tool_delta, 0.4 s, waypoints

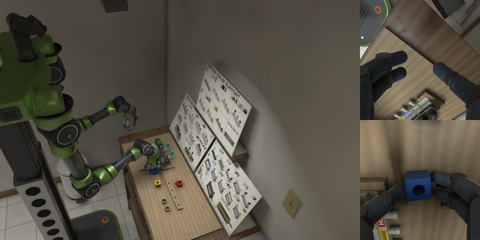R -104 1313 1086, -2 100 0, -89 -2 -46, 30, tips 0 -23 143, 12 25 146, -12 24 146. L -273 1227 1370, 0 100 -1, 55 1 83, 33, tips 0 25 145, 12 -24 147, -12 -24 147. Base. Camera 1353, 2 65 76, 100 -4 0

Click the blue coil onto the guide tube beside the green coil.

R492495467500500501485t500522492i500480494m500481494 L500500500500500500501t500500500i500500500m500500500 B500500500
